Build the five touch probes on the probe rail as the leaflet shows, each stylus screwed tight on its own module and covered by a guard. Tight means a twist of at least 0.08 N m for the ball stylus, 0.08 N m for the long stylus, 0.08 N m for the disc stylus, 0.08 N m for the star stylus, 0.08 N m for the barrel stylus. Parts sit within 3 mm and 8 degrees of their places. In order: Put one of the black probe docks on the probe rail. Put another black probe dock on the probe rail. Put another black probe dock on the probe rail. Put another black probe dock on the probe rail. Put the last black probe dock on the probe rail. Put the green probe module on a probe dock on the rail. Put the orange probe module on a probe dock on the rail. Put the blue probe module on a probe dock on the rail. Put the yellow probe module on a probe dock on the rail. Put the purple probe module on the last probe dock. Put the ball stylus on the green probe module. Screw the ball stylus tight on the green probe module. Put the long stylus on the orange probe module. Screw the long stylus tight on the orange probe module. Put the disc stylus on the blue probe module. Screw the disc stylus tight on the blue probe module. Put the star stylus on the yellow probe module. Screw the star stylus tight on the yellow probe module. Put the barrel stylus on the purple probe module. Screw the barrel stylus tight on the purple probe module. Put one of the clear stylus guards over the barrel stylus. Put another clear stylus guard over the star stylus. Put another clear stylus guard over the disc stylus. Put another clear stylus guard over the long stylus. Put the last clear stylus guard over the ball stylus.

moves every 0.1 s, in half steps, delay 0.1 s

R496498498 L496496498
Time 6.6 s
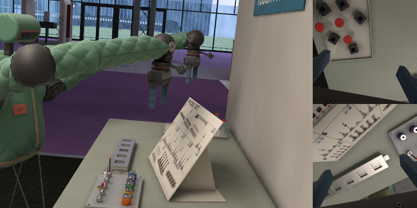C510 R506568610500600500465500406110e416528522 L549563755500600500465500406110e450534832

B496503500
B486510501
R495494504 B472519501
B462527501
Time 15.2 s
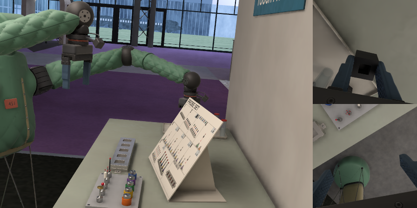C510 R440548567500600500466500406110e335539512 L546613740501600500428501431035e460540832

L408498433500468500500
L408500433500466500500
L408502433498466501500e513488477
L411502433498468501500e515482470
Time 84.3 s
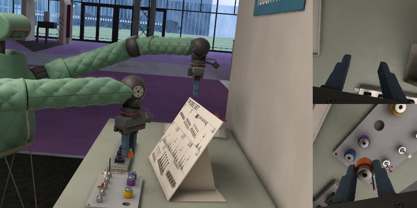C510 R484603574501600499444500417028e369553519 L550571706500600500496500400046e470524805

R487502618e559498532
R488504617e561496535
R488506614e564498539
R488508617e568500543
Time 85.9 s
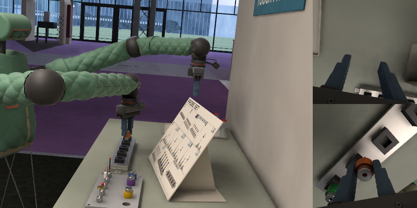C510 R477612667500600499444500417028e416548557 L550571707500600500496500400046e470524805

R496498514
hold
hold
hold
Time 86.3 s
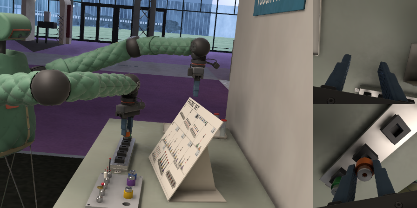C510 R477613672500600500444500417028e418548560 L550571706500600500496500400046e470524805

hold
hold
R496498495
hold
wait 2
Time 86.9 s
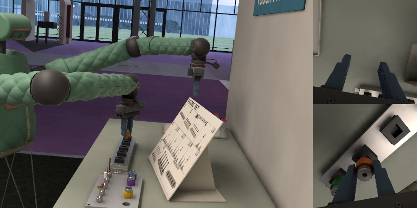C510 R476613671500600500444500417028e418548560 L550571707500600500496500400046e469524805

hold
R499504498
R499514498
R499520498
R497520500
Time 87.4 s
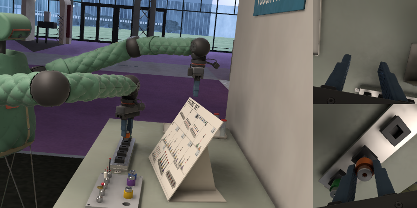C510 R477615671500600500444500417028e418549560 L550571707500600500496500400046e470524805

R497516500500498500500
R497514500
R499508498500500500500
Re505504506
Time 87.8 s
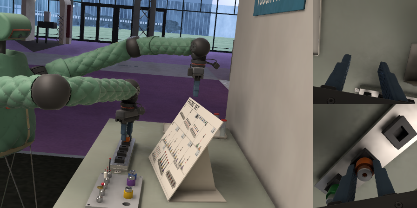C510 R477619671500600500445500417028e419552560 L550571706500600500496500400046e469524805

hold
hold
R496500498500500500513
hold
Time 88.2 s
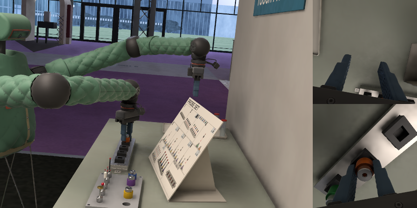C510 R477619671500600500445500417028e419551560 L550571707500600500496500400046e470524805

hold
R499498498
R497494500
R497482500
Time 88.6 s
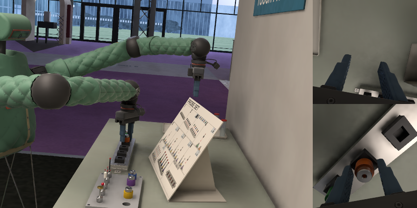C510 R477620671500600500445500417041e419551560 L550571706500600500496500400046e469524805

R498468497
R500450490
R501438476
R505440445
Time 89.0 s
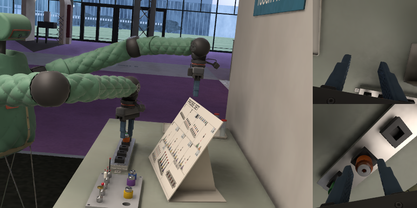C510 R477614670500600500445500417041e418548559 L550571707500600500496500400046e469524805

R508454417
R513470395e451504442
R514484386e450508443
R513496388e452516446
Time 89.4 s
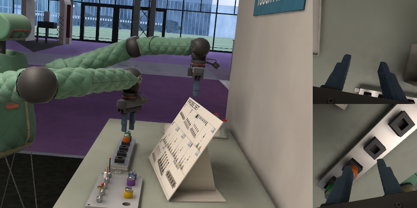C510 R479605655500600500445500417041e409546550 L550571706500600500496500400046e470524805

R514502386e450520447
R516506388
R514508386
R512512390
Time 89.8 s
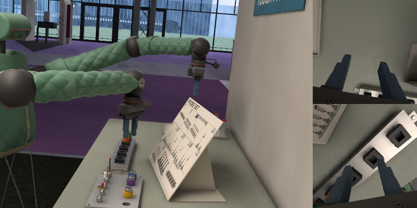C510 R482605632500600500445500417041e397548538 L550571707500600500496500400046e469524805

R513514388
R513518388e462522469
R514520389e465522472
R512520390e467522475
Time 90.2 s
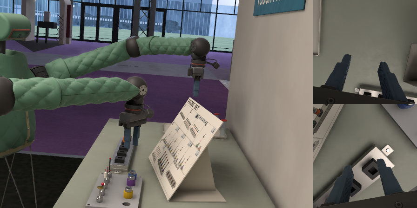C510 R485609609500600500445500417041e386552529 L550571706500600500496500400046e469524805

R511520394e473526478
R511518407e479524483
R508516427e491518492
R505512448
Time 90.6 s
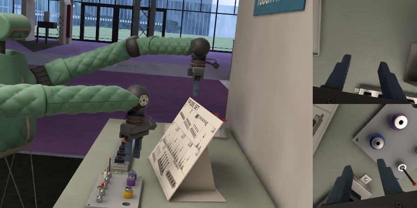C510 R488613588500600500445500417041e378556523 L550570706500600500496500400046e469524805

R502506470
R500502487
hold
hold
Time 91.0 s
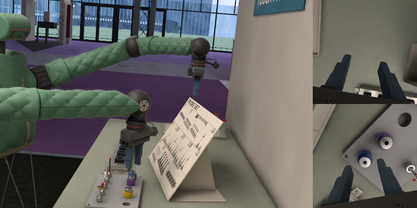C510 R489616580500600500445500417041e376557522 L550571706500600500496500400046e469525805

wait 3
R498498501
hold
hold
R498496501
hold
R498498501
R497512500
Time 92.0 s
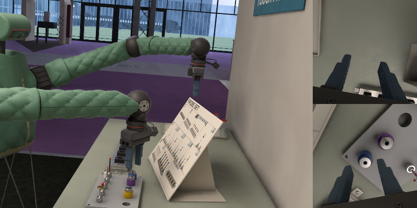C510 R489616580500600500445500417041e376557522 L550571706500600500496500400046e469525805

R497528500
R497542500
R497540500
R497530500
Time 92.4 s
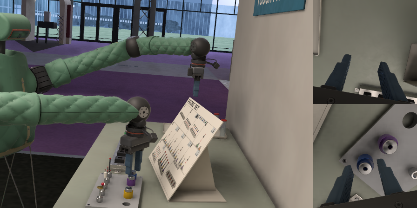C510 R489622580500600500445500417041e376560522 L550571706500600500496500400046e469525805

R498514501
R498502501
hold
R497496500500500500460
hold
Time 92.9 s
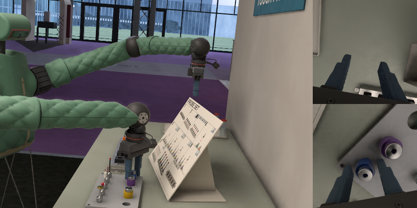C510 R489626580500600500445500417041e376562522 L550571706500600500496500400046e469525805

hold
hold
hold
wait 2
R498484501
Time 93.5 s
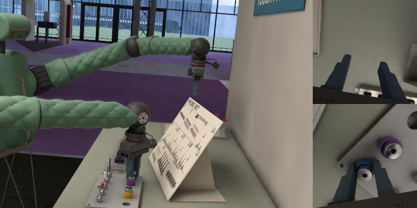C510 R489626580500600500445500417028e376562522 L550571706500600500496500400046e469525805

R498470501
R498450504
R496442511e513478510
R491444537e522478515
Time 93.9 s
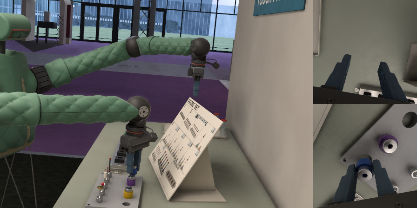C510 R489619580500600500445500417028e376560522 L550571706500600500496500400046e469525805

R485454565e532480521
R483466591e541486526
R481472602e548488531
R478478607e549490533
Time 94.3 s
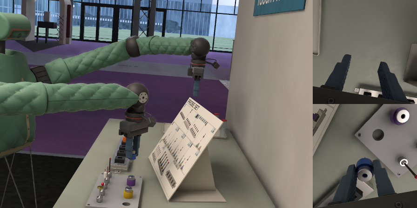C510 R486611595500600500445500417028e379554524 L550571706500600500496500400046e469524805

R478482610e550490534
R478488607e553492537
R478490610
R478494610
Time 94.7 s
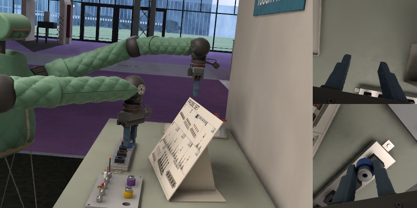C510 R482608617500600499445499417028e388551531 L550571706500600500496500400046e469524805

R479498609
R478504607e560500549
R479506601e557500549
R480512587e552506546
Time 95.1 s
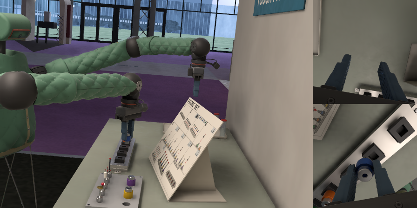C510 R479608640500600499445499417028e399549540 L550571707500600500496500400046e469525805

R484516569e544512539
R490518539e528514526
R493516521
R495508507
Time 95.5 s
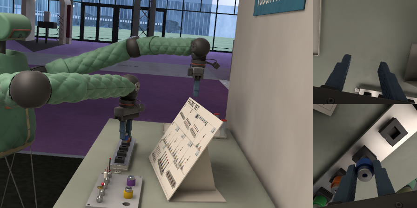C510 R476612652500600499445499417028e407549547 L550571706500600500496500400046e470524805

hold
hold
hold
hold
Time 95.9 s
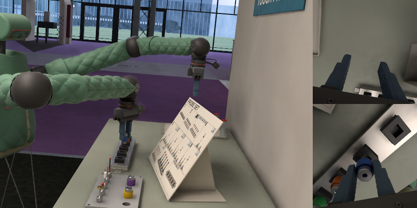C510 R476613653500600500445500417028e408549547 L550571706500600500496500400046e469524805

hold
R498498497
hold
R498496497
hold
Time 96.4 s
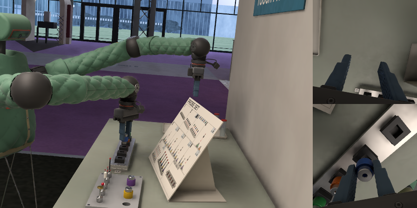C510 R476613653500600500445500417028e408549547 L550571706500600500496500400046e469525805

hold
R496506498
R496516498502502499500
R498520497
R498518497
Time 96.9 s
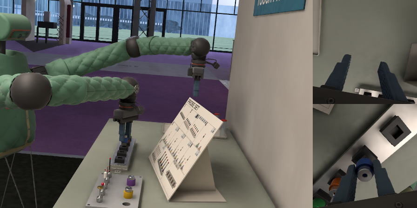C510 R476615653500600500444500417028e407550547 L550571707500600500496500400046e469525805

R497516500
R497518500
R497510500
R497500500
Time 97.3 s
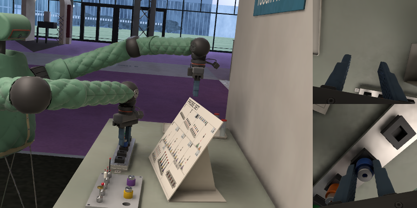C510 R476619653500600500444500417028e408553546 L550571707500600500496500400046e469525805

hold
hold
R497500500500500500513
hold
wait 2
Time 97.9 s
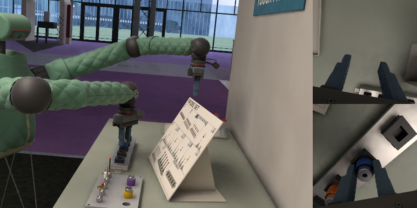C510 R476619653500600500444500417033e408553547 L550571706500600500496500400046e469525805

hold
R497484500
R498468497
R500448490
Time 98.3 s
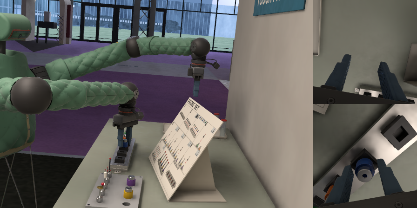C510 R476619653500600500444500417041e408553547 L550571706500600500496500400046e469525805

R500436477
R503436449e474480480
R507446423e460486466
R510462400e452500456
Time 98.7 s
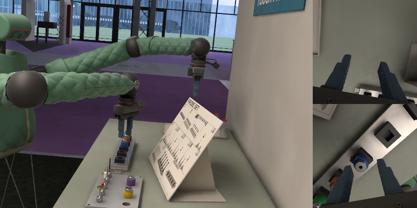C510 R476608648500600500444500417041e404548544 L550571707500600500496500400046e469525805

R509478393e452510456
R510490390e454518458
R509496393e454518462
R510500390e457520465
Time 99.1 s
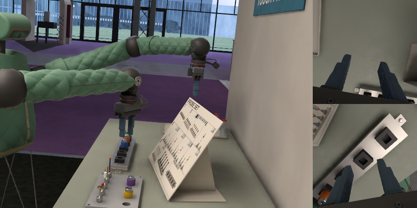C510 R479603627500600500444501417041e392547534 L550571706500600500496500400046e470524805

R510502390e458522467
R510506390500500500500e461522470
R510510390e463522473
R510512390e466522476
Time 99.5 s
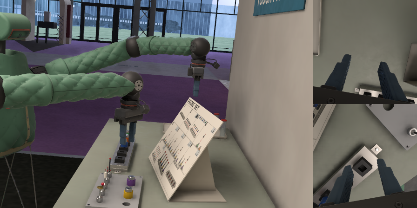C510 R481604604500600501444500417041e381550526 L550571706500600500496500400046e469524805

R511514392e471522480
R511516392e472524481
R511516392e478522485
R509518396e483522488
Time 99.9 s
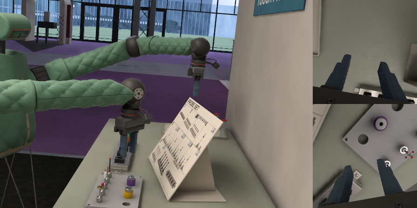C510 R484607581500600501444501417041e372554520 L550570706500600500496500400046e469524805

R509518393e484520490
R509520396
R510520397
R508518414
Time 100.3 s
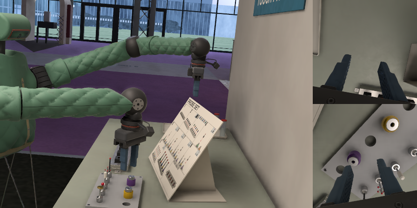C510 R486611559500600501444501417041e365557517 L550571706500600500496500400046e469525805

R506516431
R503510452
R502504470
R501500489
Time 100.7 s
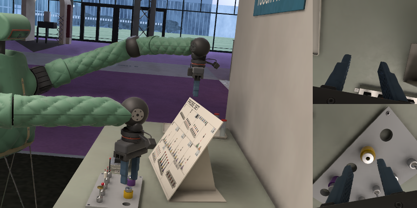C510 R487615544500600501444501417041e363560516 L550571706500600500496500400046e469525805

R499498498
hold
hold
R498496501
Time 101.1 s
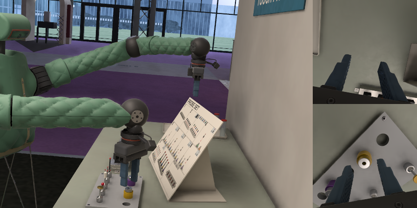C510 R487616542500600501444500417041e363561515 L550570706500600500496500400046e469525805

hold
R500496503
R499496506
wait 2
R498496501
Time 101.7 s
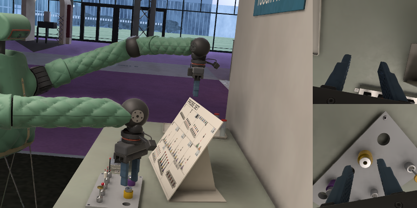C510 R488616542500600500444500417041e363561516 L550571706500600500496500400046e469525805

hold
R498504501
R498520501
R497534500e521512507
R497542500
R498536501
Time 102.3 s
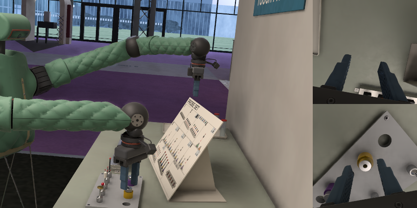C510 R488620542500600500444500417041e363562515 L550570706500600500496500400046e469525805

R498522501
R498506501
hold
hold
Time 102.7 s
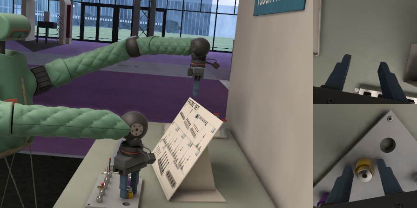C510 R488626542500600501444500417041e363564515 L550571706500600500496500400046e469525805

R498496501498500501460
hold
hold
hold
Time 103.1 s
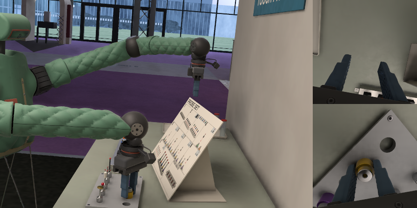C510 R488626542499600500444500417028e363564515 L550571706500600500496500400046e469525805

R498494501
R498482501
R498466504
R497440512
R494420528
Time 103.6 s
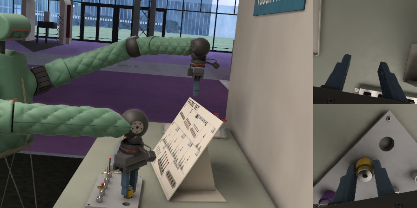C510 R488623542499600500444500417028e363563516 L550571706500600500496500400046e469525805

R490414559
R488428584500500500500e524472514
R486446601e532472518
R483460611
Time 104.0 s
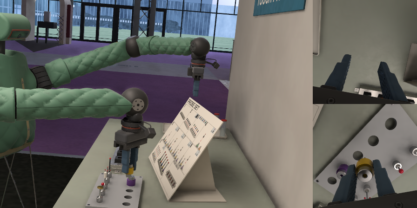C510 R486608553500600500444500417028e364557517 L550570706500600500496500400046e469524805

R483476613
R484480618
R483488616
R481494617e550492527
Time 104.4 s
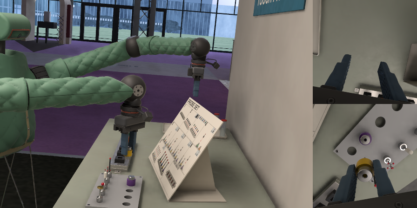C510 R483602576500600500444500417028e370553520 L550571706500600500496500400046e470524805

R481500617e552490530
R483502616e557494534
R481508615e557500534
R482512612e560502537
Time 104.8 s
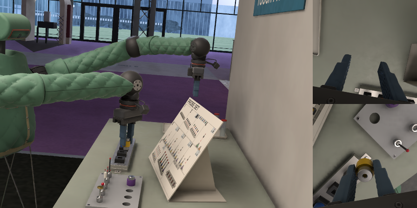C510 R480602600500600500444499417028e379550525 L550571706500600500496500400046e469524805

R480520613e564504541
R482524609
R484528592
R488530571
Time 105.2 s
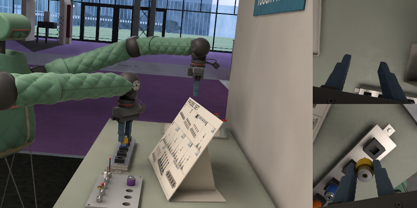C510 R477606624500600499444499417028e390549532 L550571706500600500496500400046e470525805

R491528543
R493522521
R497510505
hold
